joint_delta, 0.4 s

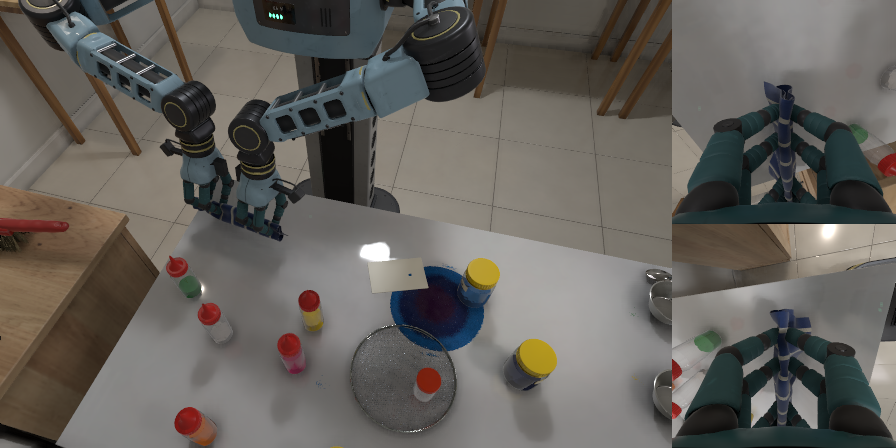R joints 86 40 -105 117 -112 75 88, 425 -113 73, 18 -1 -98, -98 12 -18, 0, tips 19 -8 130, 19 8 129, -19 8 129, -19 -8 129. L joints 97 17 -116 101 -98 62 74, 445 10 73, 17 -5 -98, 96 -22 17, 0, tips 19 8 130, 19 -8 130, -19 -8 130, -19 9 130. Torso joints 666. Base. Camera 867 312 735, -56 -20 -80, -29 96 -4

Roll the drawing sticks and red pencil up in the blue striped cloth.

R503500498498483499503499t500505498i500494497m500494497r500506497 L504498497498483494507500t500496499i500508497m500507497r500492497 B500500500
